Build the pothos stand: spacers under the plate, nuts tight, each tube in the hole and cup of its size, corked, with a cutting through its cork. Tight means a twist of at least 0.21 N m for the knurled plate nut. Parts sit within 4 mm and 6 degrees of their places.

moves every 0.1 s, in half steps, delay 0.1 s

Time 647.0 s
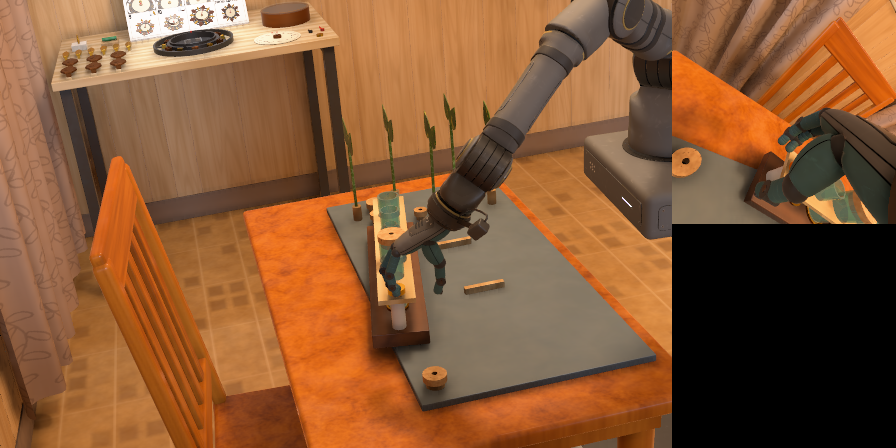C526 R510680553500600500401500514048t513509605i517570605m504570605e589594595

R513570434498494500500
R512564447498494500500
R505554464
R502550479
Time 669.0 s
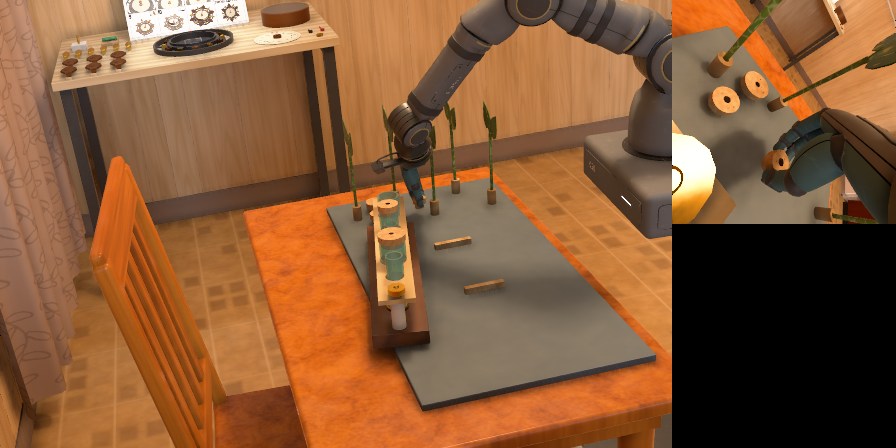C526 R520699676517598496490505599020t513522604i518556605m503554606e570595638

R501486496
R500472490
R499462484
R496446478
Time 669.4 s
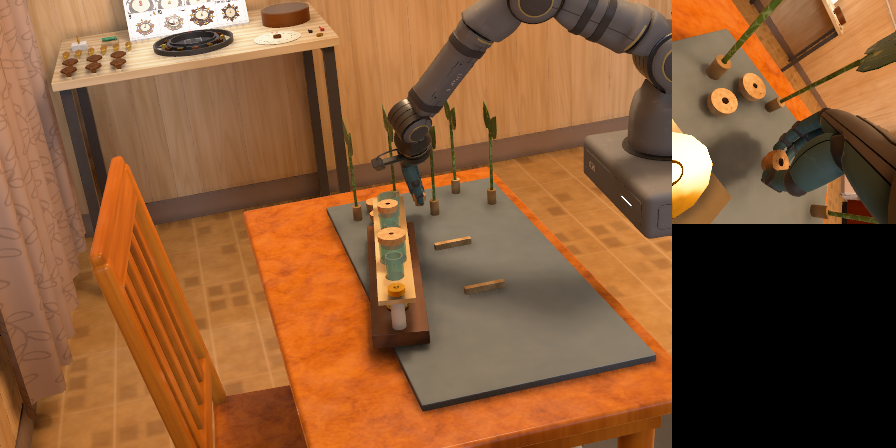C526 R520696675517598496490505599020t513522604i518556605m503554606e571594637

R495438475
R496434468500494500500
R496438462500490498500
R494442450500480498500
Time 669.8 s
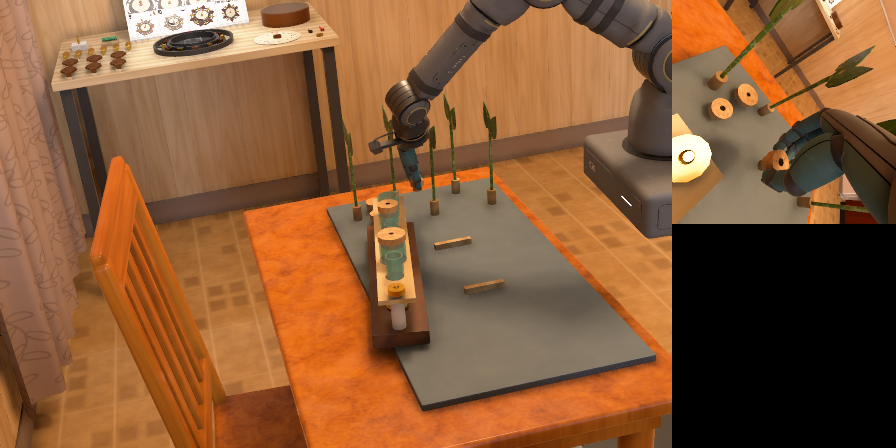C526 R519686671517598497488505599020t513522604i518556605m503554606e575588636

R492446440500474498500
R492450430500468500500
R490454422500464500500
R490460420500460500500
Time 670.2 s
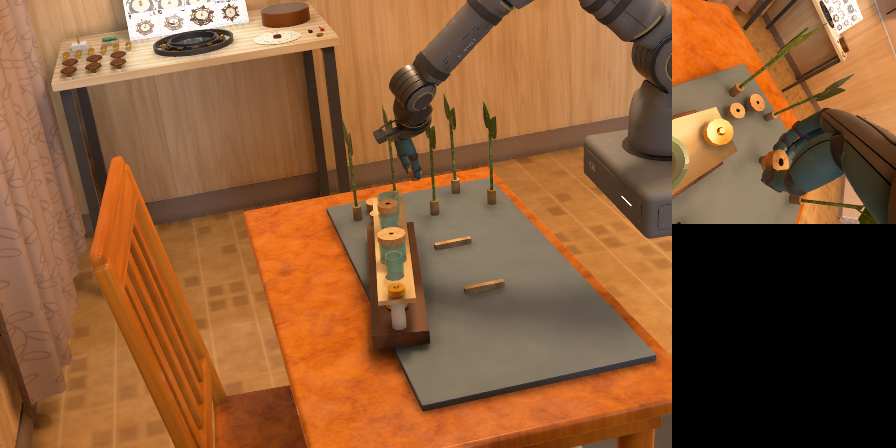C526 R518677660518598500473505596020t513522604i518556605m503554606e580581633

R490464420500458500500e532476475
R488472423500458500500
R485478426502460500500
R477488427502460500500
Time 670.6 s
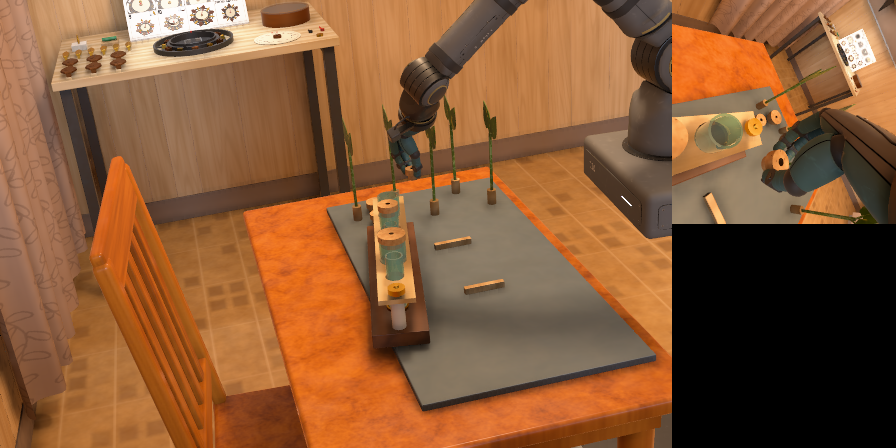C526 R516671647517598504450505586020t513522604i518556605m503554606e586577629

R471494426502460500500
R471500426500458500500
R471502428502458500500
R473504430502460500500
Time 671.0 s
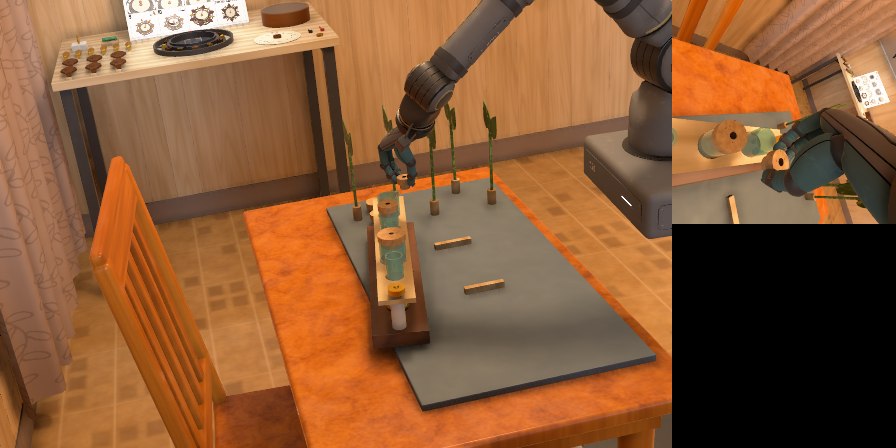C526 R511670634516598510430504572020t513522604i518556605m503554606e587577626

R471504430502460502500
R472504432500460502500
R472506434500460502500
R478508441500466502500
